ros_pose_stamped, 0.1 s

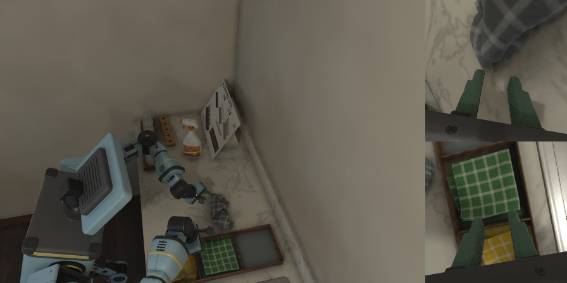R 553 -112 188, 37 4 -93, 10 -99 0, 30. L 603 235 44, 60 29 -75, -67 -33 -67, 30. Base. Camera 512 -706 1396, 9 70 -71, 99 -12 1
right_pose: {position: {x: 0.5533, y: -0.1124, z: 0.1879}, orientation: {x: -0.980, y: -0.052, z: -0.190, w: 0.009}}
right_gripper: {position: 0.0299}
left_pose: {position: {x: 0.6028, y: 0.2354, z: 0.0439}, orientation: {x: -0.793, y: 0.495, z: -0.189, w: 0.302}}
left_gripper: {position: 0.0298}
base: {forward: 0.0000, left: 0.0000, turn_left: 0.000}

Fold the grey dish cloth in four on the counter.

left_pose: {position: {x: 0.6105, y: 0.2392, z: 0.0389}, orientation: {x: -0.793, y: 0.495, z: -0.189, w: 0.302}}
base: {forward: -0.0001, left: 0.0001, turn_left: 0.000}
